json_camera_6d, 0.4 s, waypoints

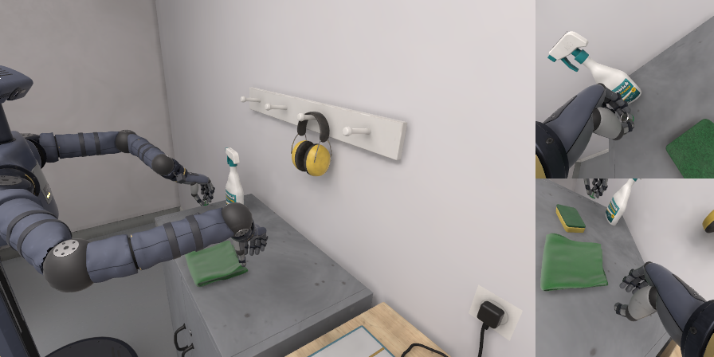R -61 214 852, 1 89 45, 20 -45 87, 30, tips 15 24 125, 21 69 126, 4 70 126, -13 70 122, -28 71 109. L -240 84 1188, 14 86 49, -80 39 -46, 16, tips 16 -31 124, 21 -60 125, 3 -63 125, -12 -57 122, -28 -58 110. Camera 645, 0 -92 -39
{"right": {"position": [-0.061, 0.214, 0.852], "rotation": [-0.980, -0.079, 0.181, 0.197, -0.448, 0.872], "gripper": 0.030, "thumb": [0.015, 0.024, 0.125], "index": [0.021, 0.069, 0.126], "middle": [0.004, 0.070, 0.126], "ring": [-0.013, 0.070, 0.122], "little": [-0.028, 0.071, 0.109]}, "left": {"position": [-0.240, 0.084, 1.188], "rotation": [0.585, 0.327, -0.743, -0.799, 0.390, -0.458], "gripper": 0.016, "thumb": [0.016, -0.031, 0.124], "index": [0.021, -0.060, 0.125], "middle": [0.003, -0.063, 0.125], "ring": [-0.012, -0.057, 0.122], "little": [-0.028, -0.058, 0.110]}}

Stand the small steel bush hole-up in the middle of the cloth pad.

{"right": {"position": [-0.062, 0.215, 0.852], "rotation": [-0.981, -0.076, 0.181, 0.195, -0.445, 0.874], "gripper": 0.031, "thumb": [0.016, 0.023, 0.124], "index": [0.021, 0.070, 0.126], "middle": [0.004, 0.069, 0.126], "ring": [-0.012, 0.070, 0.122], "little": [-0.028, 0.071, 0.110]}, "left": {"position": [-0.231, 0.110, 1.127], "rotation": [0.314, 0.377, -0.871, -0.936, 0.275, -0.218], "gripper": 0.002, "thumb": [0.016, -0.042, 0.121], "index": [0.021, -0.056, 0.124], "middle": [0.004, -0.057, 0.123], "ring": [-0.012, -0.057, 0.122], "little": [-0.028, -0.058, 0.110]}}
